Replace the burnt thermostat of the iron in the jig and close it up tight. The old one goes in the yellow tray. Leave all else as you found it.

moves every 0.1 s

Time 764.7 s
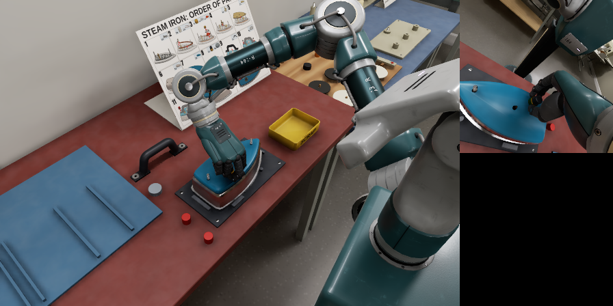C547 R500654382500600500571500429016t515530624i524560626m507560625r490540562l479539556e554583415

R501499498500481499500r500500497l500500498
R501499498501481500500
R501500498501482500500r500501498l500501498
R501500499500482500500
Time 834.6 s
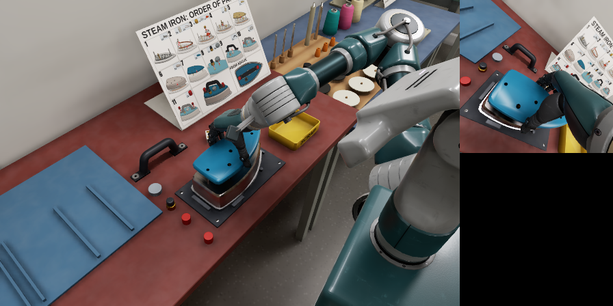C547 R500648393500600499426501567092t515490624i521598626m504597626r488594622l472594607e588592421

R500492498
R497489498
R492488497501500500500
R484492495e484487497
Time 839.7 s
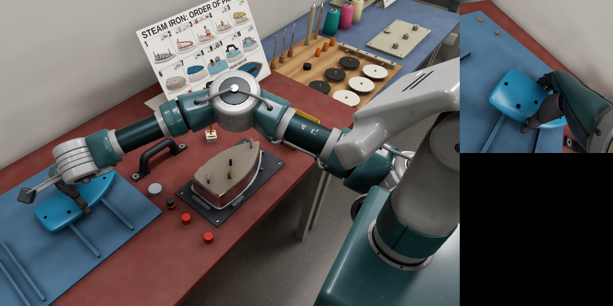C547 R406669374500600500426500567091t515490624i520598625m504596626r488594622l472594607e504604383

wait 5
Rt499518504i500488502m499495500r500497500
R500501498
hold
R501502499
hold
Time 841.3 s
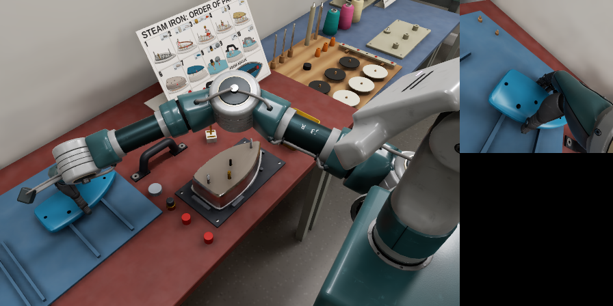C547 R406669374500600500426500567092t514490624i521598626m504596626r488594622l472594607e504604383

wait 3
Rt500516504i500489502m500496500
Rt500507502i500495501m500498500r500499500
Rt499500500i500501500m500501500r500501500
Rt500499500l500501500
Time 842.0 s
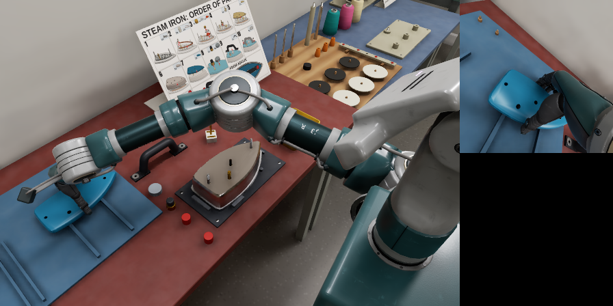C547 R406669374500600499426500567093t515489623i521598626m504597626r488594622l472594607e504604383

Rt500499500i500502500m500502500r500502500
Rt500499499i500502500m500503500r500503500l500502499
Rt500497499i500503500m500504500r500504500l500504498
Rt500491496i500509496m500512497r500514498l500508496
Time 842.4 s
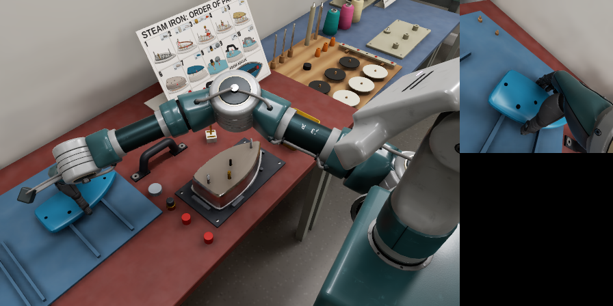C547 R406669374500600500426500567096t514487623i521602625m503600626r487597622l472595607e504604383

Rt499489494i500513493m500515494r500518495l500514492
Rt501493496r500514495l500516490
Rt501498498
Rt503501500
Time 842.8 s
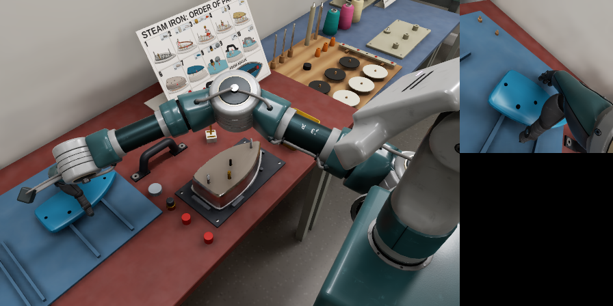C547 R406669374500600500426500567096t515478618i521614619m503615620r487615617l472611598e504604383

Rt502501500
hold
hold
Rt498500500
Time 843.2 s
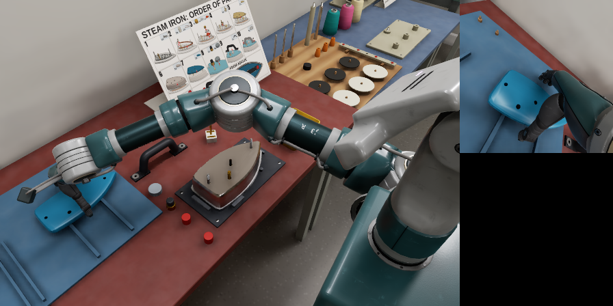C547 R406669374500600500426500567096t516479618i521615619m503615620r487616617l472613596e504604383

hold
hold
R500495499t499498499i500502499m501502499r500502498l500502498
R500490499501500500500
R501482499t500498499r500502499
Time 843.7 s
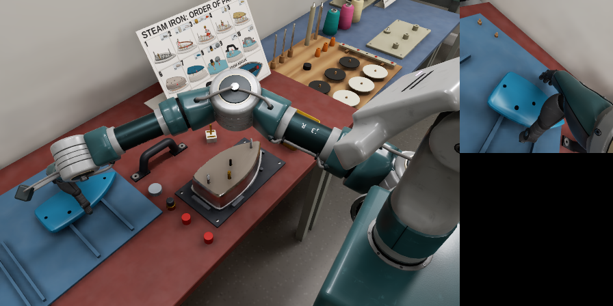C547 R406666374500600500426500567096t515477617i521616618m504617619r487617615l473612596e504603382

R502475499l499502498
R505467500
R511465500
R522472502
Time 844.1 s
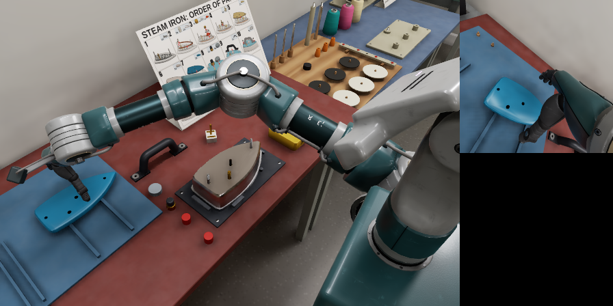C547 R409653374500600500426499567096t515477617i521617618m504617619r487618615l472612597e506596384

R532482504
R537490506
R539495507
R540498507
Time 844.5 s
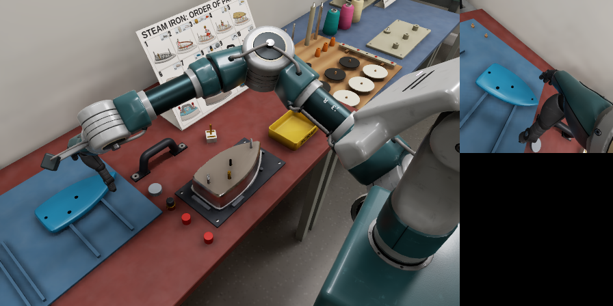C547 R425649378499600501426499567096t515477617i521617618m504617619r487618615l472612597e518589395

R541497506
R540497506
R539496507
R539497508
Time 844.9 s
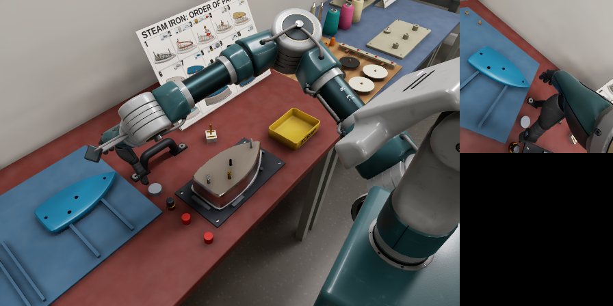C547 R443647381499600500426499567096t515477617i521617618m504617619r487618615l472612597e531585405

R539497508
R539497507
R539497506
R539497506e534496513
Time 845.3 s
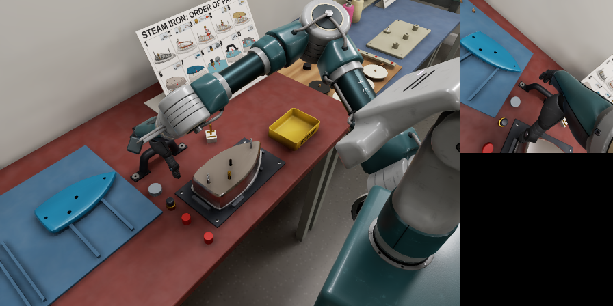C547 R460646385499600500426499567096t515477617i521617618m504617619r487618615l472612597e546583412

R540497506
R540496506
R540497507
R539496507
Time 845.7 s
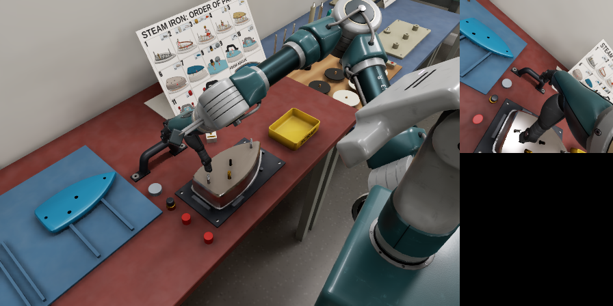C547 R477645388499600500426499567096t515477617i521617618m504617619r487618615l472612597e562583418

R538495506
R538496506
R538498507
R534509506
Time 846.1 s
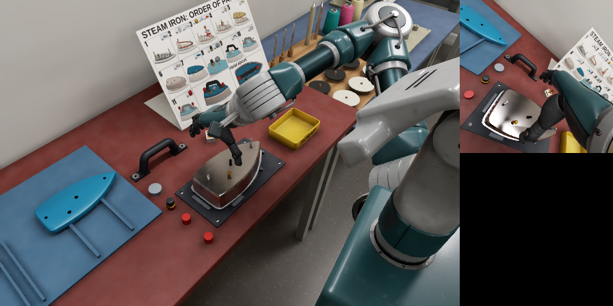C547 R494644392499600500426499567096t515477617i521617618m504617619r487618615l472612597e580588421

R527520504e529517503
R517527502
R508527500
R502522499
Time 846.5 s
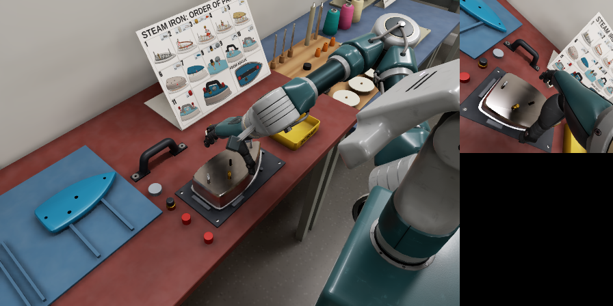C547 R500655393500600500426500567096t515477617i521617618m504617619r487618615l472612597e587595422

R501515498
hold
R500501499
hold
hold
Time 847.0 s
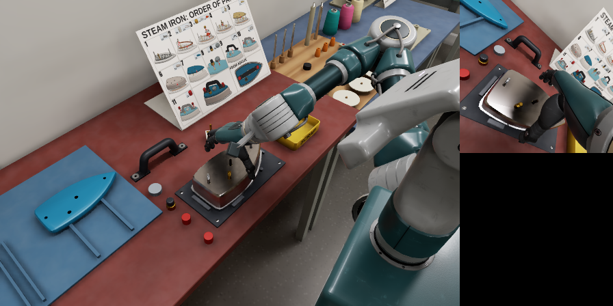C547 R500658393500600500426500567096t515477617i521617618m504617619r487618615l472612596e586596423

hold
R500501498
R501502499
R501503499
R500505499
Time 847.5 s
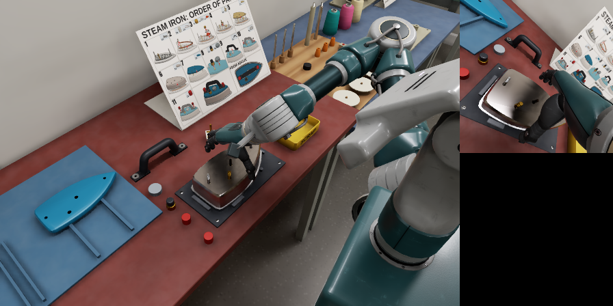C547 R500659393500600500426500567096t515477617i521617618m504617619r487618615l472613596e587597423

R500506498
R500505499
R500504499
R500503499
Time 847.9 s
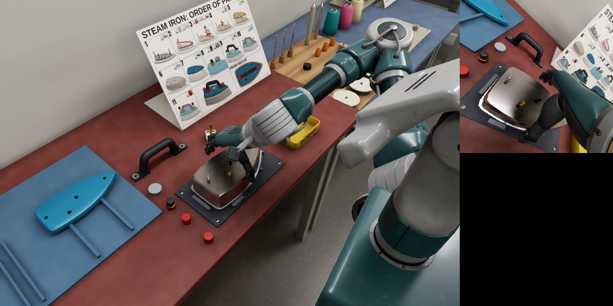C547 R500662393500600500426500567096t515477617i521617618m504617619r487618615l472613596e586598423

R500502499
hold
hold
hold
Rt500505503i500495503m500495503r500494503l500489508
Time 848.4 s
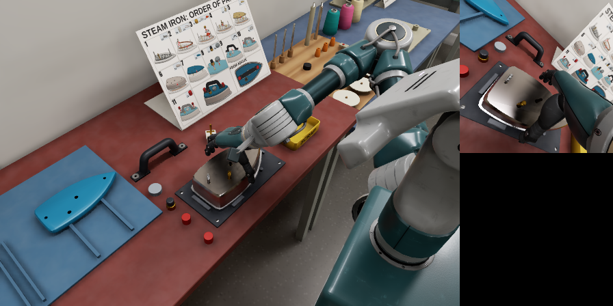C547 R500662393500600500426500567096t515477617i521617618m504617619r487618615l472613596e586598423

hold
Ri500495503m500495503r500495503
Rt500502501i500496503m500495503r500496503l500496502
Ri500496503m500496503r500496502l500496502
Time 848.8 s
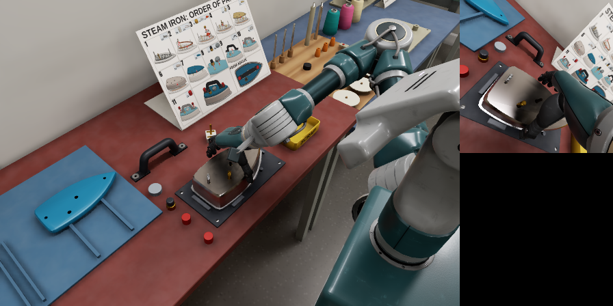C547 R500662393500600500426500567096t515482620i521611621m504611623r487611619l472600605e586598423

Rt500505502i500494503m500495502r500495503l500495502
Rt500505503i500493503m500495501r500495502l500495502
Ri500494502m500495500r500496501l500495502
Rt500499499i500499500m500496500r500495500l499494501
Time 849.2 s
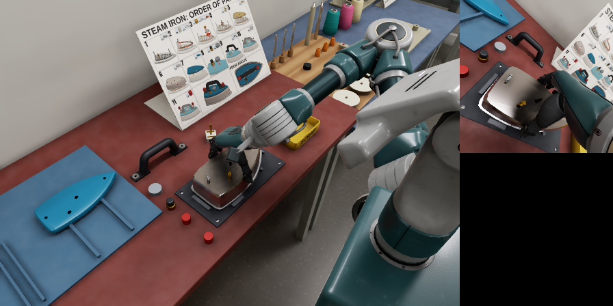C547 R500662393500600500426500567096t515484621i521606624m504604625r487605622l473590609e586598423

Rm500494500r500495500
Ri500501500m500494501r500495500
R501501498i500502499m500498500r500495500
Rt500509503i500497501m500498501r500499500l499513495
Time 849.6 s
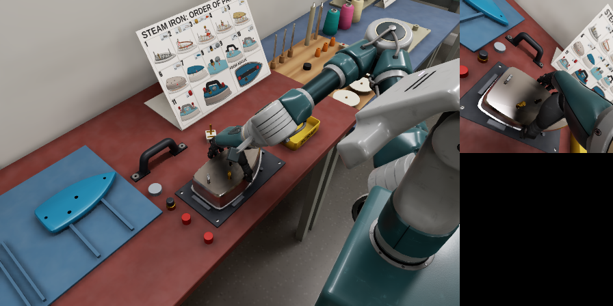C547 R500662393500600501425499567096t515483620i521607624m504601625r488598622l473586610e586598423

Rt501518504i500492502m500495500
Rt501524505i500489503m500492501r500498500l499511496
Rt501521504m500491501r500495501
Rt500519503i500488503m500489501r500494501
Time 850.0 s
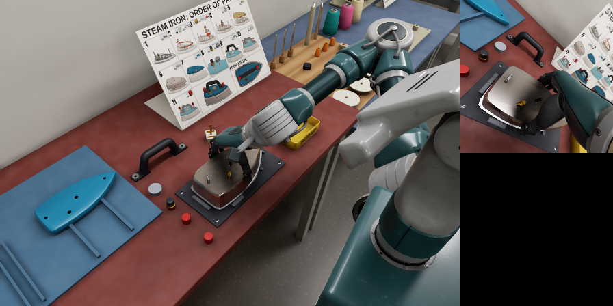C547 R500662393500600500425500567096t515487622i521606624m504602625r487600621l472598605e586598423

R500501499500500500500
hold
hold
hold
R499500499
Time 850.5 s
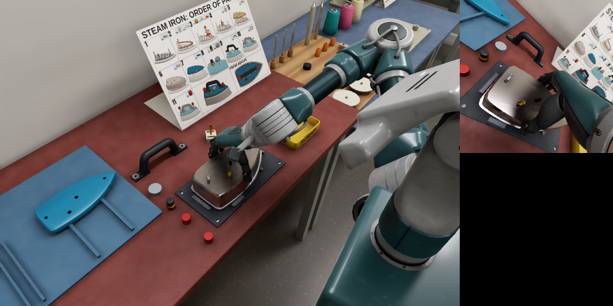C547 R500662393501600500425501566096t515487623i521606624m504602625r487600622l472599605e586598423

R499499499
R500498499
R500497498
R500497498t498518502
R500496498
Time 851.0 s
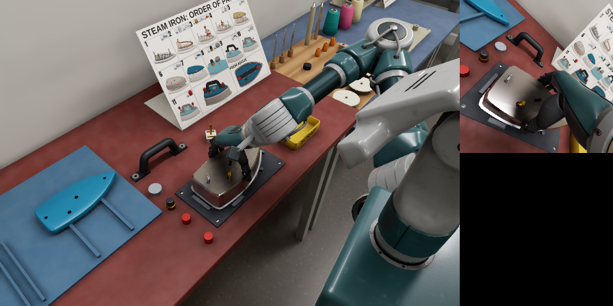C547 R500661393500600500425500566096t516488623i521606624m504602625r487600622l472599605e586598423

R499496498
R499496498
R500496499
R500496499
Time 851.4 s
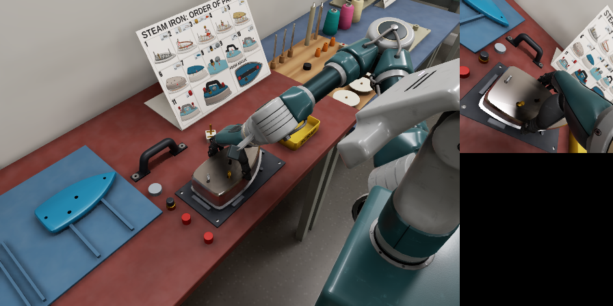C547 R500660393500600500425500566096t515488623i521606624m504603625r487600621l472599605e586597423

R500496499t499516502i500487503m500488500
R500497499
R500497499
R500497499
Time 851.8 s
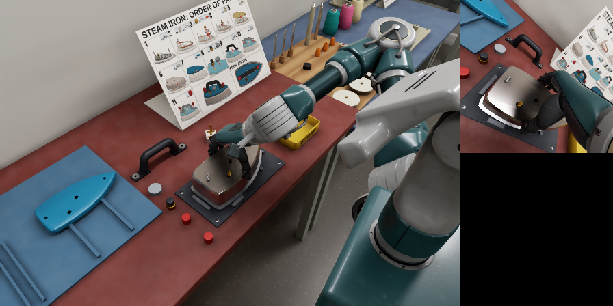C547 R500659393500600500425500566096t515488623i521606624m504603625r487600621l472599605e587597423

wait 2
R500498499
Rt498515502r501493501
R500498499
R500497499
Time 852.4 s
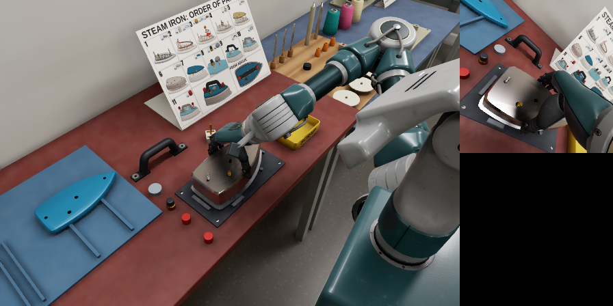C547 R500659393500600500425500566096t515488623i521606624m504602625r488600622l472599605e587597423

R500495498500500500500
R500495498
R500495498
R500495499e503496499
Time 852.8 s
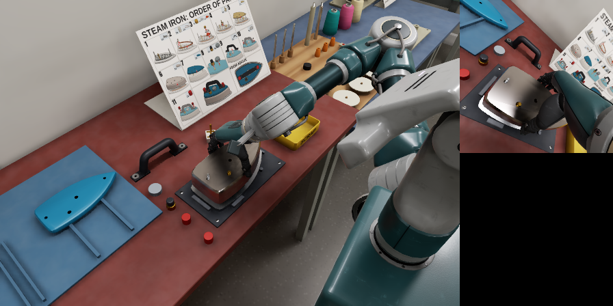C547 R500657393500600500425500566096t515488623i521605624m504602625r488600622l472599605e587596423

R500494499
R500494498t497515502m501489501
R500495498
R500494498
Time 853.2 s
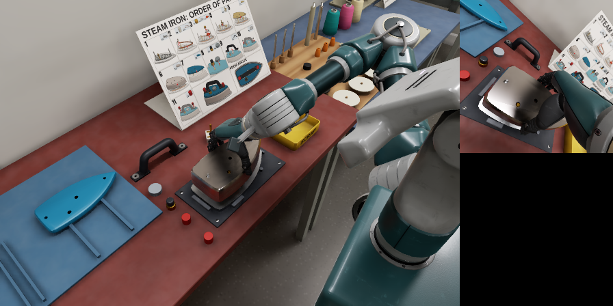C547 R500655393500600500425500566096t515488623i521605624m504602625r488600622l472599605e587595422

R500494498
R500494498
R500495498
R500495499
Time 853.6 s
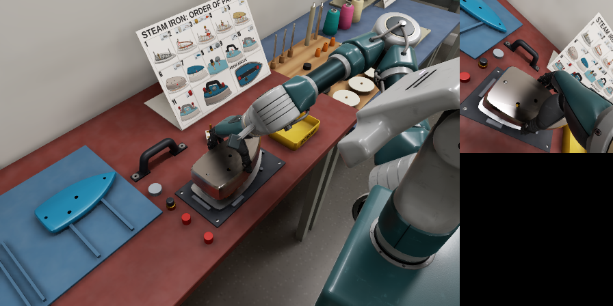C547 R500653393500600500425500566096t515488623i521605624m504602625r488600622l472599605e588594422

R500494499
R500494499
R501495499
R501494499
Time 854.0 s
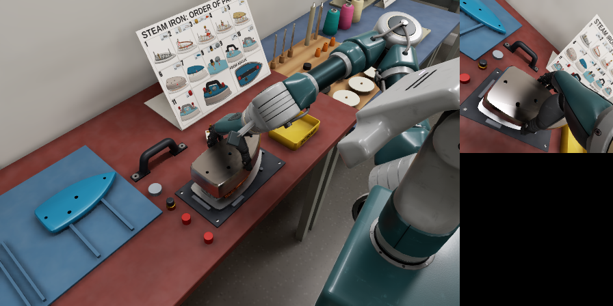C547 R500651393500600500425500566096t515488623i521605624m505602625r488600622l472599605e588594422

R500494498
R499494498
R500494498
R501494499
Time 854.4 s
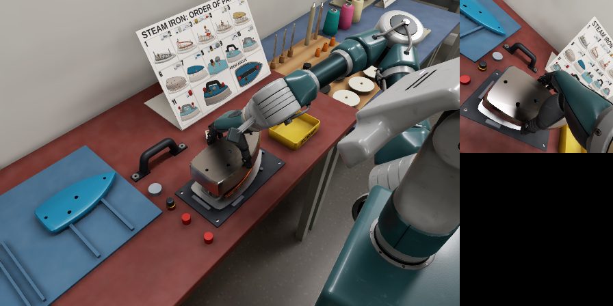C547 R500649393500600500425500566096t515488623i521605624m505602625r488600622l472599605e588593422

R501494499
R500494499t498514502i500487503
R500494498
R500494498
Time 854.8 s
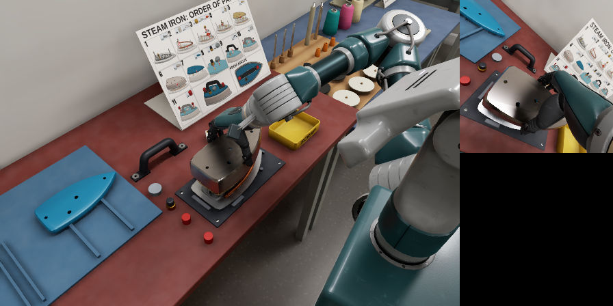C547 R500647393500600500425500566096t515488623i521605624m505602625r488600622l472599605e589592421

R500494498
R500495499
R500495499
R500495499
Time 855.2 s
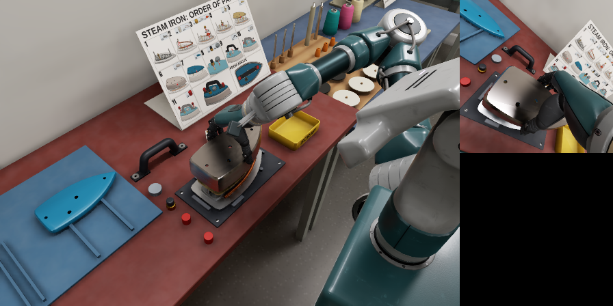C547 R500645393500600500425500566096t515488623i521605624m505602625r488600622l472599605e589592421

R500495498
R500494498
R500494498
R501494499
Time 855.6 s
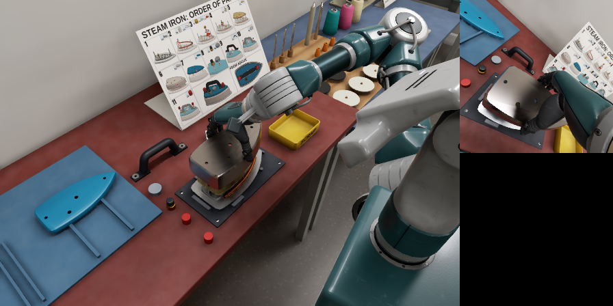C547 R500643393500600500425500566096t515488623i521605624m505602625r488600622l472599605e589591421

R501494499
R500494498
R500494498
R500494499
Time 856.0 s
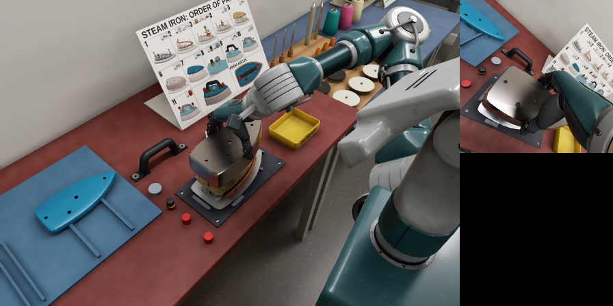C547 R500641393500600500425500566096t515488623i521605624m505602625r488600622l472599605e589591421

R500495499
hold
hold
R501499499i500486503r500493501
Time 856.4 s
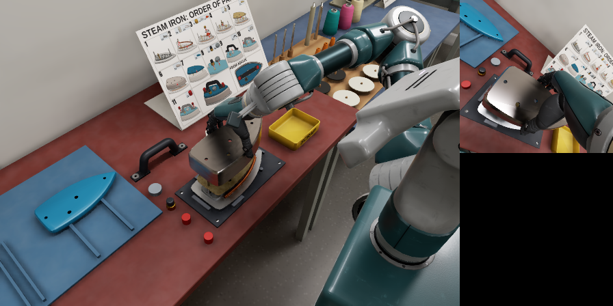C547 R500640393500600500425500566096t515488623i521605624m505602625r488600622l472599605e589590421

hold
R501497498
R500494498
R498492496
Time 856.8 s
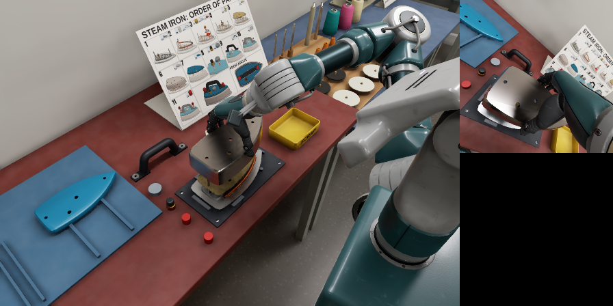C547 R500639393500600500425500566096t515487622i521605624m505602625r488599622l472599605e590590420

R495493491e495491497
R491495485
R487497480
R484499477
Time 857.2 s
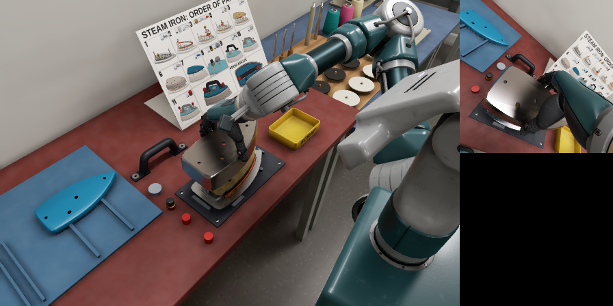C547 R496637386500600500425500566096t515487622i521604624m505602625r488599622l472599605e583585419

R483499473
R482499471e468482492
R482500471
R482500471
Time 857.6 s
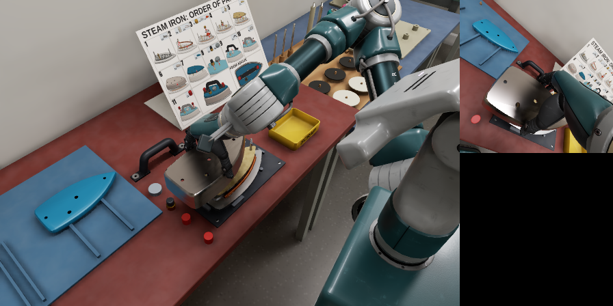C547 R488638374500600500425500566096t515487622i521604624m505602625r488599622l472599605e568577415

R481500471
R481500472
R482500471e469489484
R482500471
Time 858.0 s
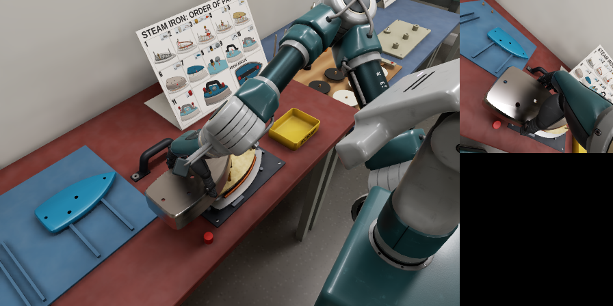C547 R479638362500600500425500566096t515487622i521604624m505602625r488599622l472599605e553572408

R482500472
R482500472
R481500472500499501500
R481501471e472495479
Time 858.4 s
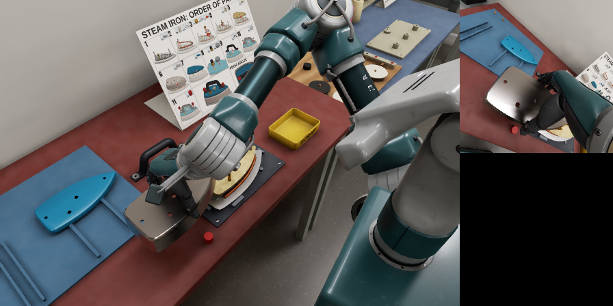C547 R471639351500600500425500566096t515487622i521604624m505602625r488599622l472599605e539570400

R480501471
R480501471
R481501472
R482502472
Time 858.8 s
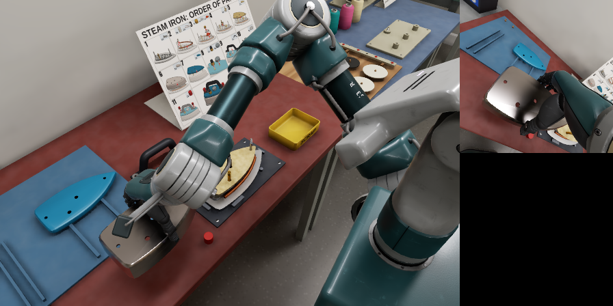C547 R462640339500600500425500566096t515487622i521604624m505602625r488599622l472599605e527568390

R482505472
R483510473
R486516476
R489522481e481509481
